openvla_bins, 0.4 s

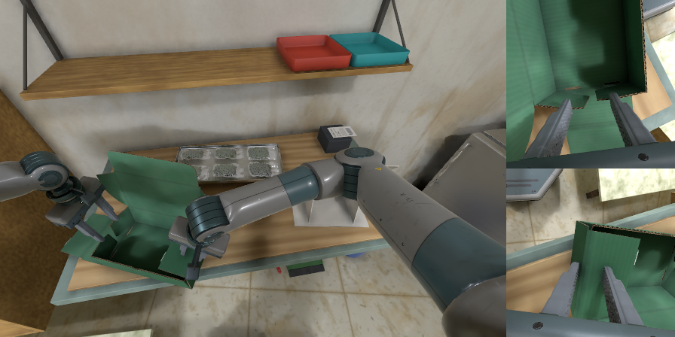R -168 235 623, -32 55 77, -92 -38 -11, 37. L -446 179 681, 4 67 74, -22 73 -65, 60. Base. Head 0 46. Camera 1540, 0 -69 -72

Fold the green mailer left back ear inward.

128 128 128 128 128 128 74 128 131 129 127 127 129 105 128 128 128 128 128
